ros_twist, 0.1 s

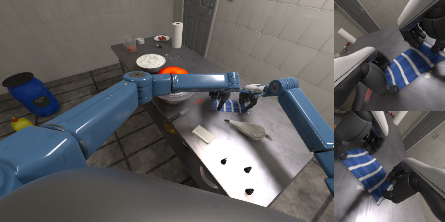R 859 -345 23, 5 -8 -100, 92 39 1, 35, tips 21 38 177, 30 95 178, 6 95 178, -17 96 172, -39 99 155. L 835 -174 22, -2 1 -100, -100 -1 2, 88, tips 21 -15 177, 30 -128 177, 6 -120 177, -18 -119 173, -39 -122 155. Camera 134 16 651, 65 16 -75, 23 -97 0

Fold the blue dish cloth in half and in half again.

right_twist: {linear: {x: 0.000, y: 0.000, z: 0.000}, angular: {x: 0.00, y: 0.00, z: 0.00}}
right_gripper: {position: 0.038}
right_thumb: {thumb_x: 0.000, thumb_y: 0.000, thumb_z: 0.000}
right_index: {index_x: 0.000, index_y: 0.000, index_z: 0.000}
right_middle: {middle_x: 0.000, middle_y: 0.000, middle_z: 0.000}
right_ring: {ring_x: 0.000, ring_y: 0.000, ring_z: 0.000}
right_little: {little_x: 0.000, little_y: 0.000, little_z: 0.000}
left_twist: {linear: {x: -0.016, y: -0.005, z: -0.006}, angular: {x: 0.00, y: 0.00, z: 0.00}}
left_gripper: {position: 0.085}
left_thumb: {thumb_x: 0.000, thumb_y: -0.035, thumb_z: 0.001}
left_index: {index_x: 0.000, index_y: 0.019, index_z: 0.004}
left_middle: {middle_x: 0.000, middle_y: 0.000, middle_z: 0.000}
left_ring: {ring_x: 0.000, ring_y: 0.011, ring_z: 0.000}
left_little: {little_x: 0.000, little_y: 0.000, little_z: 0.000}
